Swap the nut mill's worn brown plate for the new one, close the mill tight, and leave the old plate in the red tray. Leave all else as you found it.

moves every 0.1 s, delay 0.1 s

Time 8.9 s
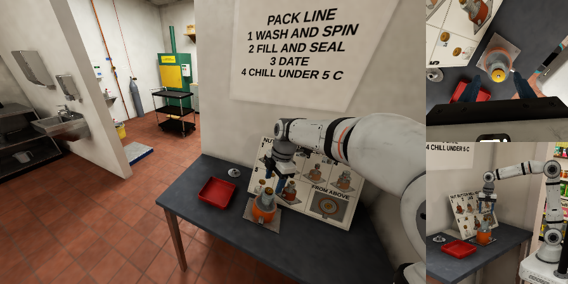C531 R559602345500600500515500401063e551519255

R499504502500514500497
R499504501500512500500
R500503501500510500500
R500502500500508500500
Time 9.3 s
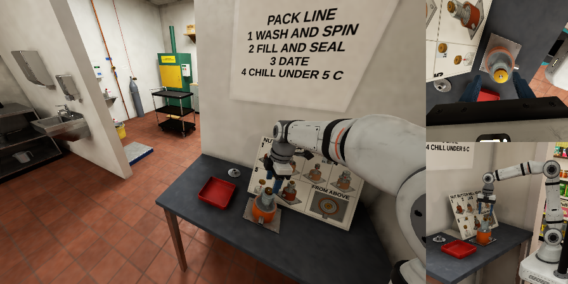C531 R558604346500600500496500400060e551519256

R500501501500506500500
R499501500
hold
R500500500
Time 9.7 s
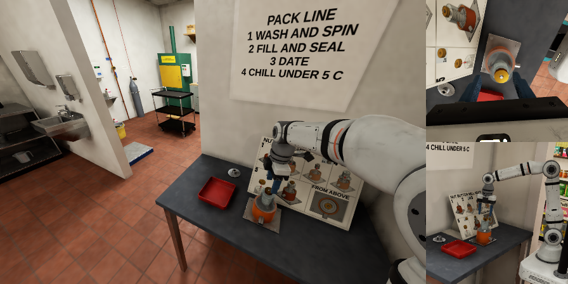C531 R558604346500600500488500401060e551519257

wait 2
R500501499500501500500
R499502498500502500495
R499504497500503500500
R499505497500503500500
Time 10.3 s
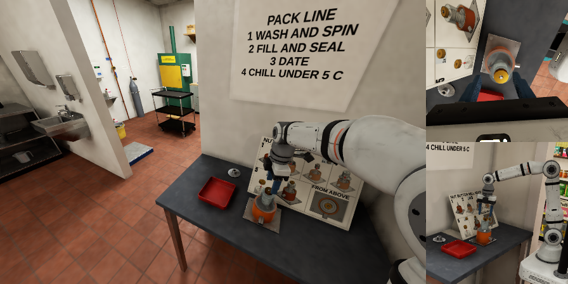C531 R558605346500600500487500401060e551519257

R499505498500503500494
R498505498500503500500
R498506498499503500500
R499506498500503500500
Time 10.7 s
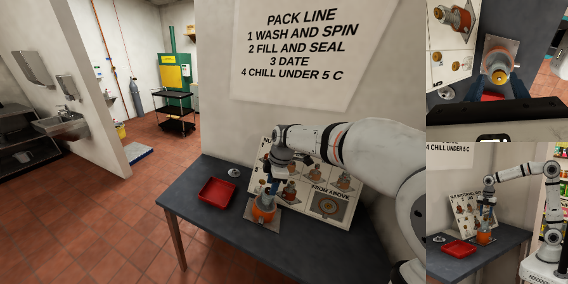C531 R558607345500600500482500402049e551519256

R499506499500503500497
R499505499
R500505499
R500506499500501500500
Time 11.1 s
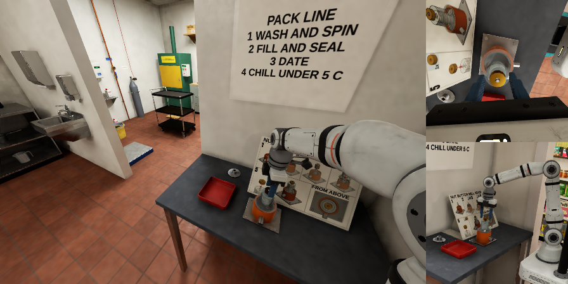C531 R557610344500600500479500402046e551519257

R500505499
R500504500
R500503500500500500497
R500501500500500500497
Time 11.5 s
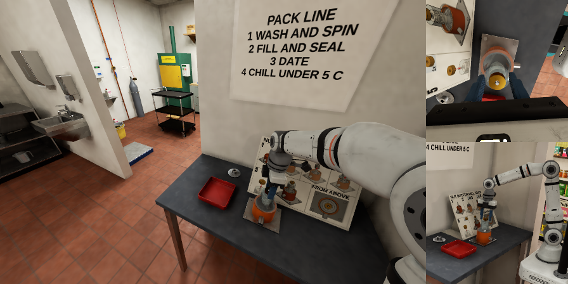C531 R557612344500600500478500402046e551519257

hold
hold
hold
hold
R499499500500501500491
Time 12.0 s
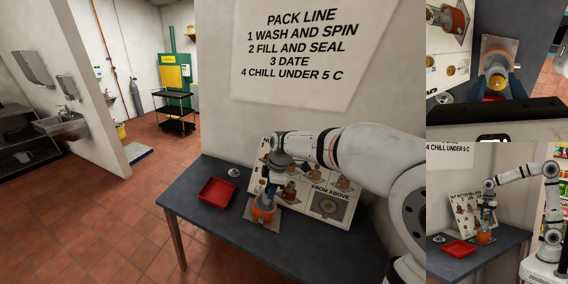C531 R557612344500600500478500402043e551519258

R498499500
hold
hold
hold
R500500500500500500466
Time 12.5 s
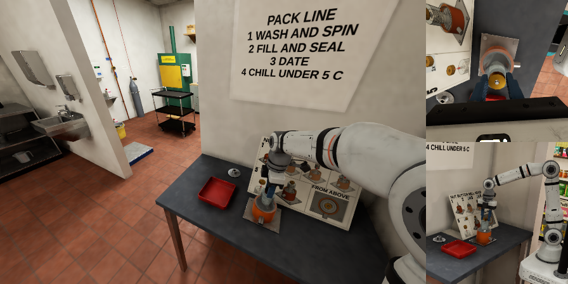C531 R557612344500600500477500403034e551519257

hold
hold
hold
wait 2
R500500500500495500500
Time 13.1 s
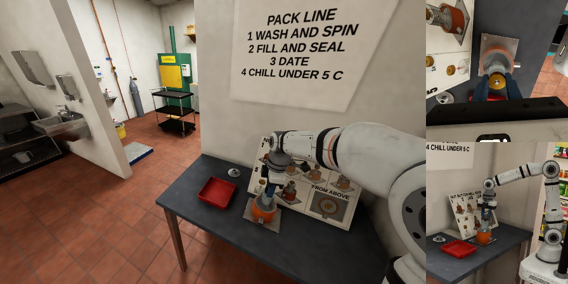C531 R557612344500600500477500403030e551519257

R499500500500490500500
R499500500500486500500
R500499500500482500500
R500499500500478500500
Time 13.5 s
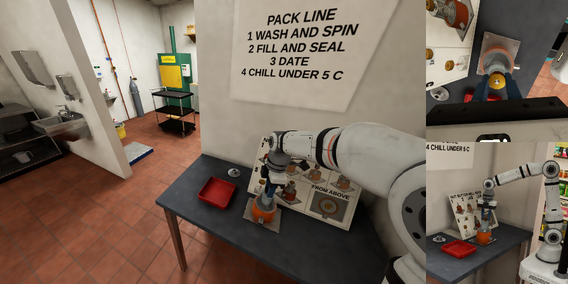C531 R556612344500600500490500401029e551519257

R500499500500474500500
R500500500500468500500
R500500500500462500500
R501500500500459500500
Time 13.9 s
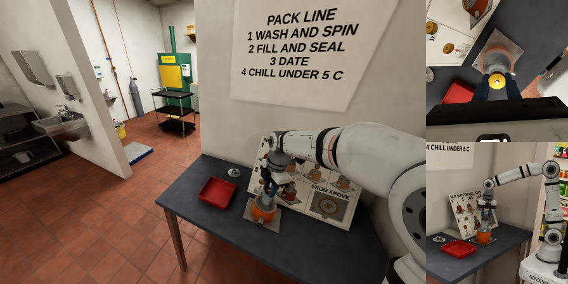C531 R556612344500600500529500404029e551519257

R501499500500461500500
R501499500500476500500
R501499500500491500500
hold
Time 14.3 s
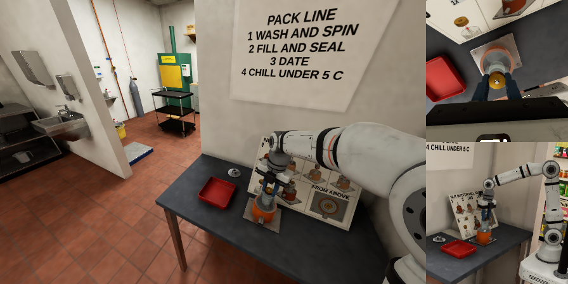C531 R556612344500600500572500431029e551519257

hold
R501500500500487500500
R501500500500472500500
R501500500500459500500
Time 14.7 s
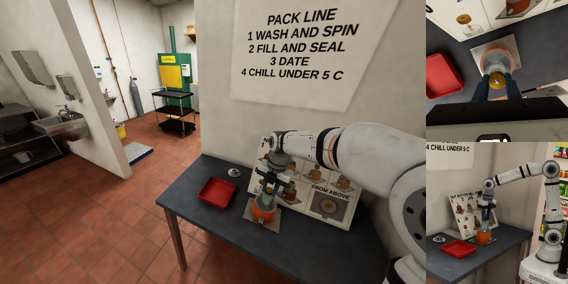C531 R556612344500600500579500438029e551519257

R501500500500451500500
R500500500500448500500
R500500500500447500500
R500500501500447500500
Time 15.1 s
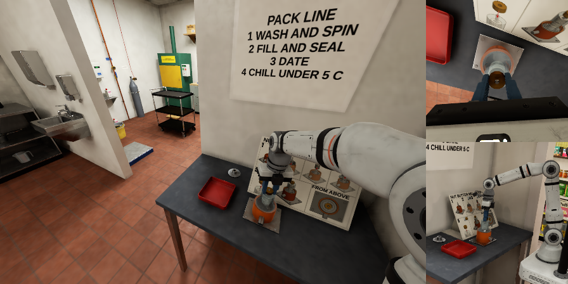C531 R556612343500600500600500502029e551519257

R500500501500447500500
R500501501500446500500
R499500501500446500500
R499500500500447500500
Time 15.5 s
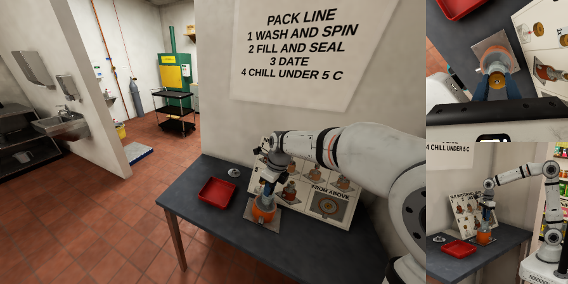C531 R557612343500600500568500573029e551519258

R499500500500447500500
R499500500500447500500
R499500500500447500500
R499500500500446500500
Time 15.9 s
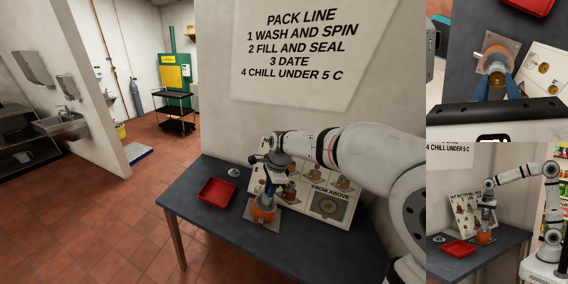C531 R557612343500600500495500600029e551519257

R499500500500447500500
R499500500500452500500
R499501500500460500500
R499501500500476500500
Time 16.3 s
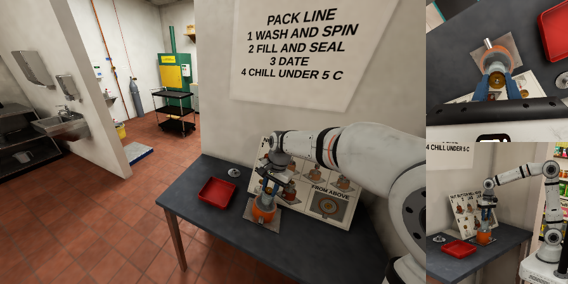C531 R557612344500600500427500568029e551519257

hold
hold
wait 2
R500501500500500500504
hold
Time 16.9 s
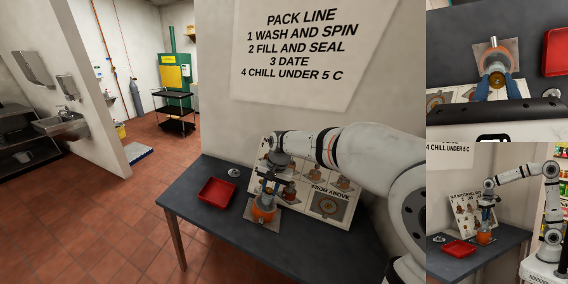C531 R557612344500600500414500551029e551519258

hold
R500500500
hold
hold
R500500500500500500516
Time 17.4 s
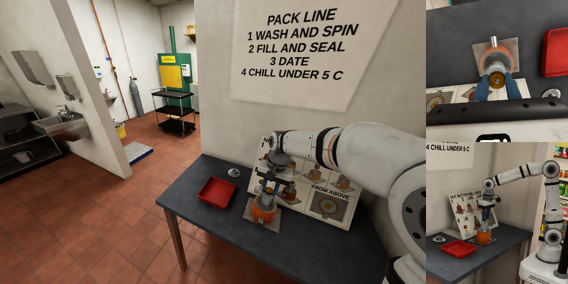C531 R557612344500600500414500551029e551519257

hold
hold
hold
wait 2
R500500500500513500500
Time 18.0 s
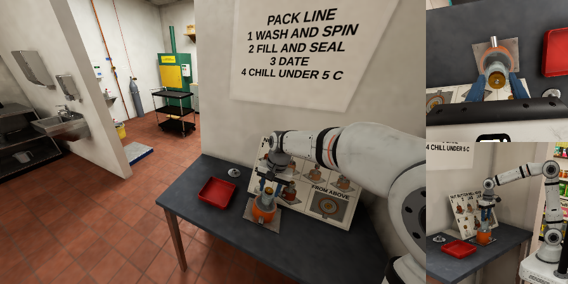C531 R557612344500600500414500551045e551519257

R500500500500537500500
R500500500500554500500
R500499500500559500500
R500499500500560500500
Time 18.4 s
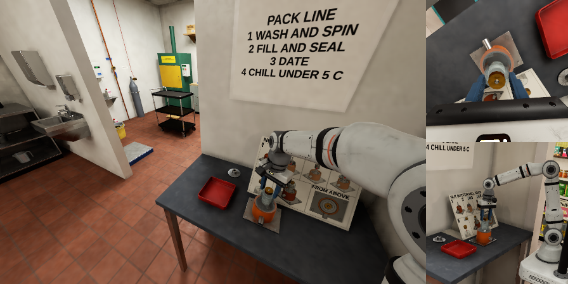C531 R557612344500600500446500584045e551519258

R500500499500560500500
R500500499500560500500
R500500500500560500500
R500500501500560500500
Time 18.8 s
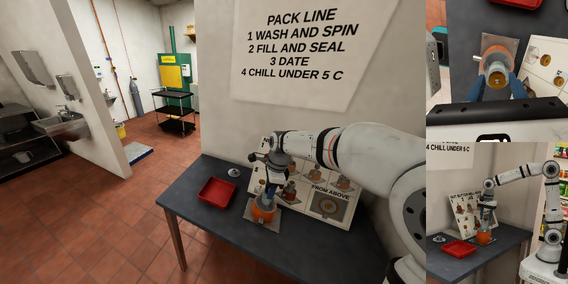C531 R557612343500600500533500595045e551519257

R500500501500560500500
R500500500500560500500
R500500499500560500500
R500499500500559500500
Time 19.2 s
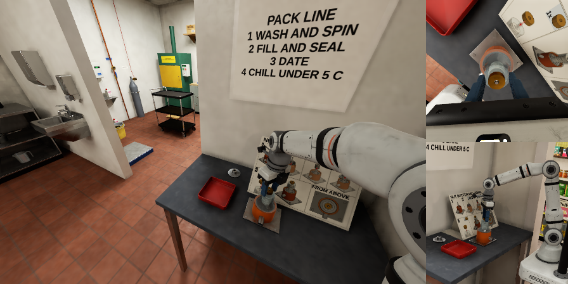C531 R557612344500600500594500533045e551519257

R500499500500559500500
R500500500500547500500
R500500500500523500500
hold
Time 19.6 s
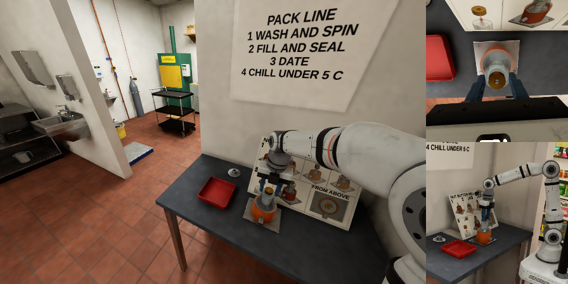C531 R556612344500600500589500454045e551519257

hold
R500500499
hold
hold
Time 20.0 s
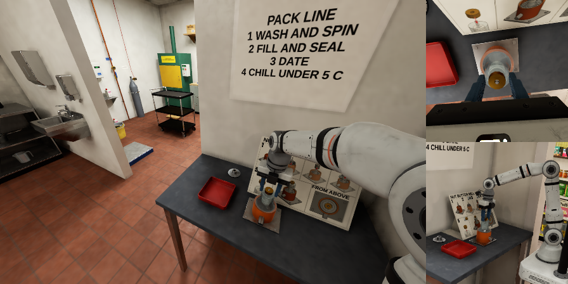C531 R556612344500600500586500449045e551519257

hold
R500500500500500500495
hold
R500500500500500500495
R500500500500500500495
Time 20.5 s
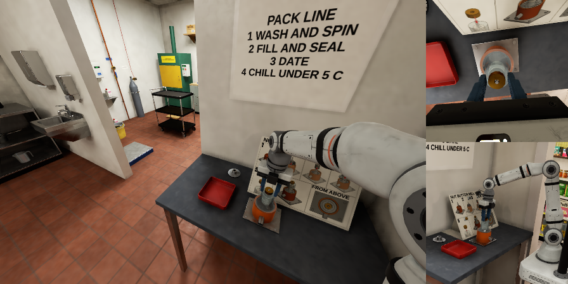C531 R556612344500600500586500449038e551519257

R500500500500500500495
R500500500500500500495
R500500500500500500495
R500499500500500500495
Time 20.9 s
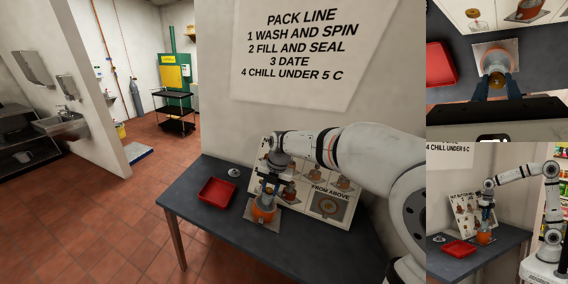C531 R556612344500600500586500449030e551519257

hold
R500499500500500500495
hold
R500499500500500500504
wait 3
R500499500500496500500
R500499500500487500500
R500499500500481500500
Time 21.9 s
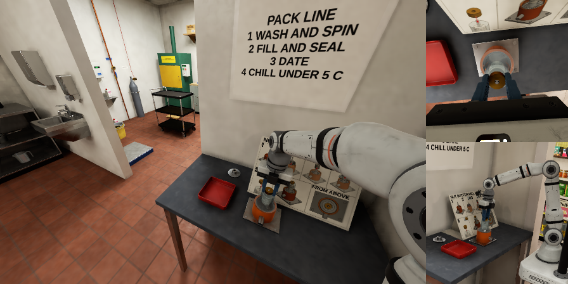C531 R556612344500600500589500454029e551519257

R500499500500480500500
R500499500500479500500
R500499500500479500500
R500499500500480500500
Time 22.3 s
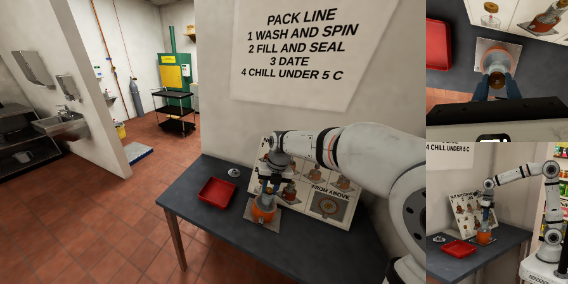C531 R556612344500600500599500483029e551519257

R500499500500480500500
R500499500500479500500
R500499500500479500500
R500499500500480500500
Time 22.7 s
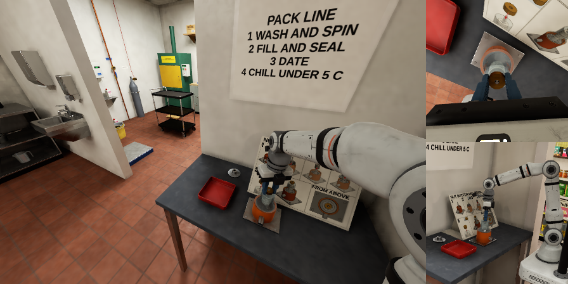C531 R556612343500600500599500514029e551519257

R500499500500480500500
R500499500500479500500
R500499500500481500500
R500499500500488500500
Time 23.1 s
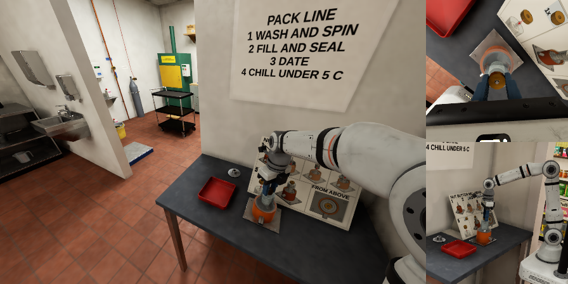C531 R556612343500600500590500543029e551519257

hold
hold
R500499500500497500500
R500499500500478500500
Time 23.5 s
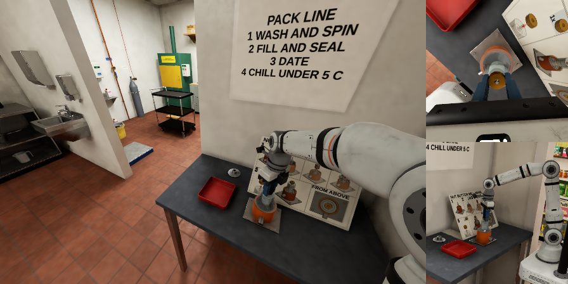C531 R556612343500600500587500550029e551519257

R500499500500458500500
R500499500500449500500
R500499500500447500500
R500499500500447500500
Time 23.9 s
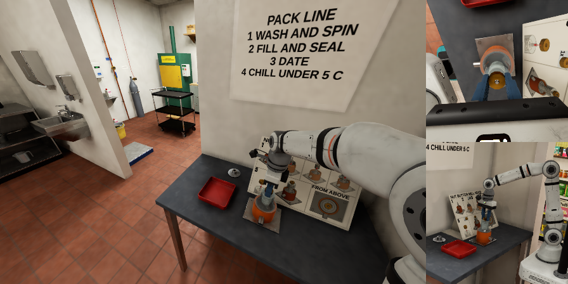C531 R557612343500600500542500591029e551519257

R500499500500447500500
R500499500500447500500
R500499500500447500500
R500499500500447500500
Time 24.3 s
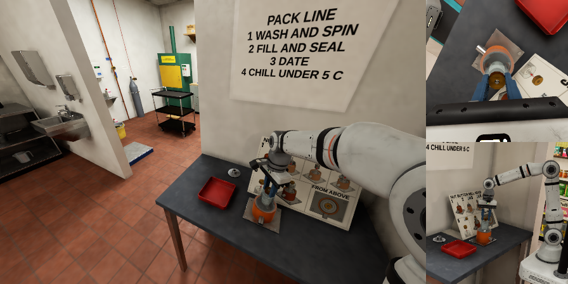C531 R557612344500600500465500594029e551519257

R500499500500447500500
R500499500500458500500
R500499500500480500500
R500499500500495500500
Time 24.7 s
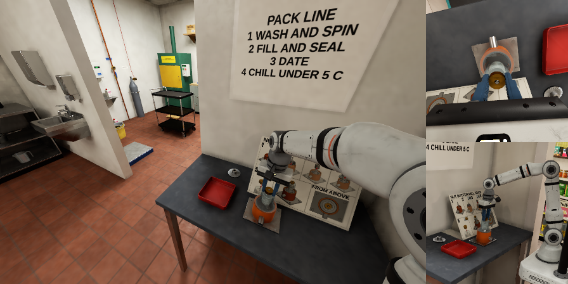C531 R557612344500600500414500552029e551519257

hold
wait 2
R501498499
hold
hold
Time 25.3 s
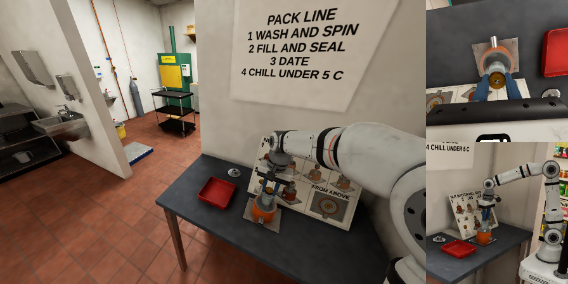C531 R557612343500600500414500551029e551519257

R500500500500500500516
hold
hold
hold
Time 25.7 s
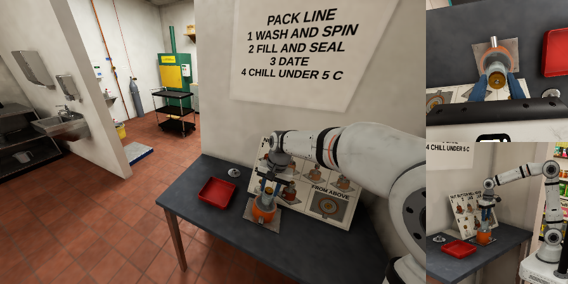C531 R557612344500600500414500551043e551519257

hold
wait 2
R500499499500513500500
R500499500500537500500
R500500500500554500500
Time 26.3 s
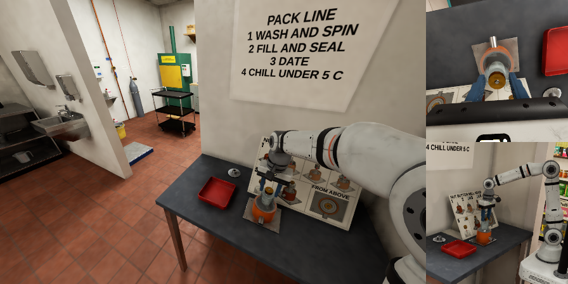C531 R557612344500600500418500557045e551519257

R500500500500559500500
R500500500500560500500
R500500500500560500500
R500500500500560500500
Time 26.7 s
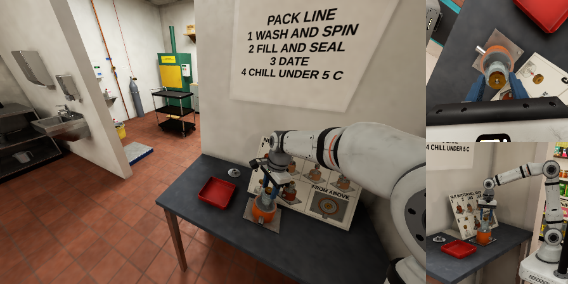C531 R557611343500600500488500599045e551519257

R500500500500560500500
R500499500500560500500
R500500500500560500500
R500500500500560500500
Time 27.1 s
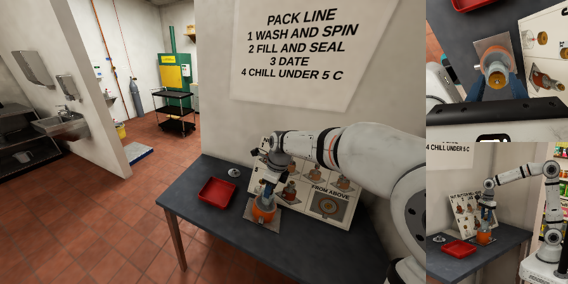C531 R557611343500600500571500571045e551519257

R500500500500560500500
R501499500500559500500
R500499500500559500500
R500500500500547500500
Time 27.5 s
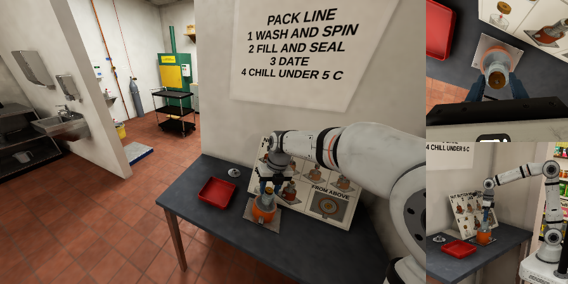C531 R556611343501600500599499489045e551519257

R500500500500523500500
hold
hold
hold
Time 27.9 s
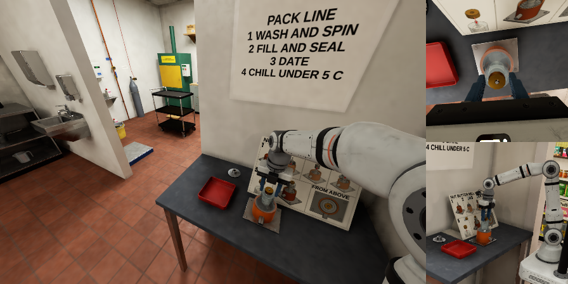C531 R556611344501600500586499449045e551519257

hold
R500500500500500500495
hold
R500500500500500500495
R500500500500500500495
R500500500500500500495
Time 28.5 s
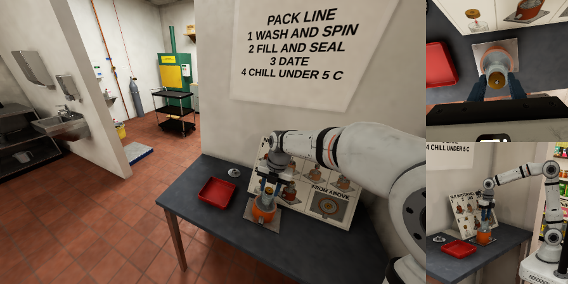C531 R556611344501600500586499449040e551519257

hold
R500500500500500500495
hold
R500500500500500500495
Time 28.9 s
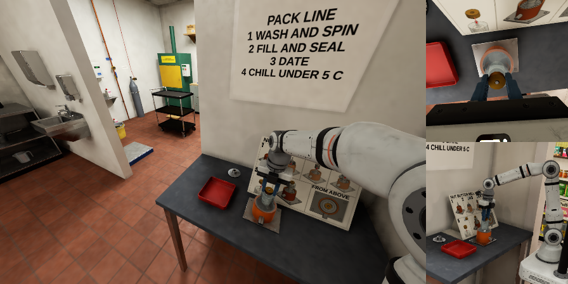C531 R556611344501600500586499449030e551519257

hold
R500499499500500500495
R500499499500500500504
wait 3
R500499500500487500500
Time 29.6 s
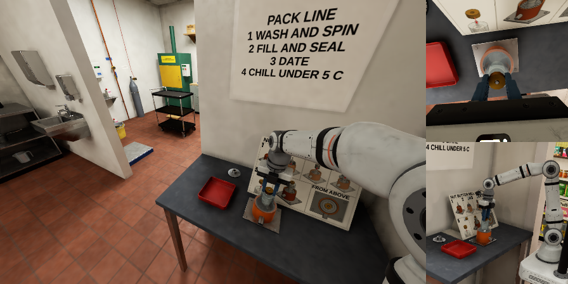C531 R556611344501600500586499449029e551519257

R500499500500465500500
R500499500500450500500
R499499500500445500500
R499499499500444500500
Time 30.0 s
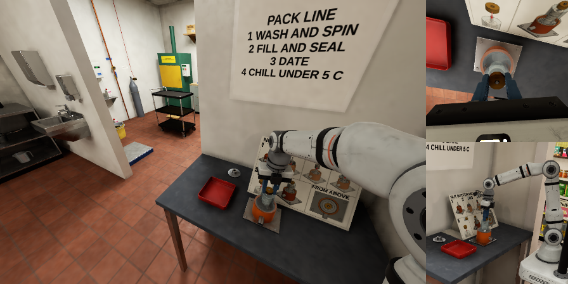C531 R556611344501600500600499491029e551519257

R499499499500444500500
R500499499500444500500
R500499499500444500500
R500499499500444500500
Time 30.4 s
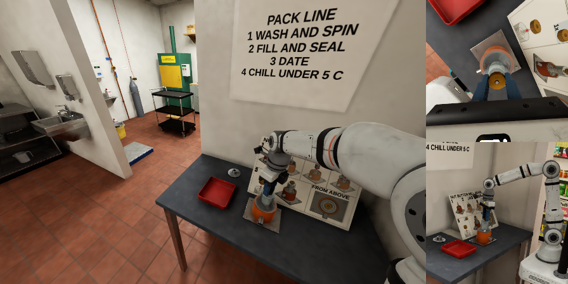C531 R556611343500600501573499568029e551519257

R500499500500445500500
R500499500500445500500
R500499500500444500500
R500499500500444500500
